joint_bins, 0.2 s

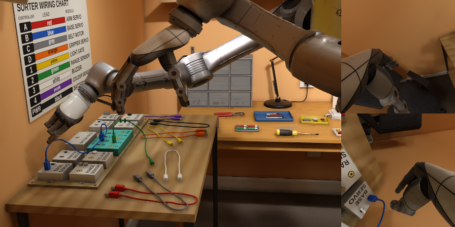R joints 49 36 -43 77 42 -41 -40, 865 -222 141, 65 -26 -71, 38 93 0, 10, tips 15 32 134, 16 69 136, 7 47 79, -11 44 71. L joints 60 59 -42 124 56 -95 67, 638 219 338, 0 0 -100, -100 0 0, 104, tips 9 10 133, 25 -112 135, 6 -113 135, -11 -113 131. Torso joints 760. Base. Camera 757 989 545, -19 -94 -28, -98 21 -4

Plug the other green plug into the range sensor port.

129 129 128 130 128 126 129 26 128 128 128 128 128 128 128 128 128 128 128 128 128 128 128 128 128 128 128 255 128 128 128 128 128 128 128 128 128 128 128 128 128 128 128 128
